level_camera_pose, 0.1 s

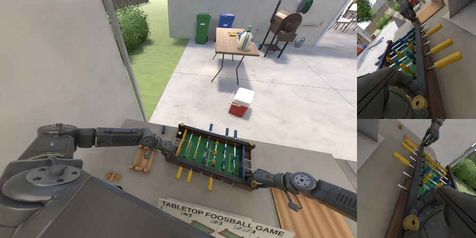R 368 648 151, 0 100 0, -81 0 58, 21, tips 11 21 104, 20 55 105, 5 53 105, -8 35 48, -19 34 44. L -56 649 299, 0 100 0, -100 0 -5, 18, tips 13 -25 104, 20 -54 105, 6 -56 105, -8 -36 47, -18 -35 43. Base. Camera 750, 0 75 66, 100 0 0
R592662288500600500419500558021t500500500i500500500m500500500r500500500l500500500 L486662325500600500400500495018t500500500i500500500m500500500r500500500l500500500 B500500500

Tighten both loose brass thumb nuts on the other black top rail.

R592661288500600500405500530024t501498500i500503500m500503500 L486662325500600500400500495003t501487496i499506498m500508497
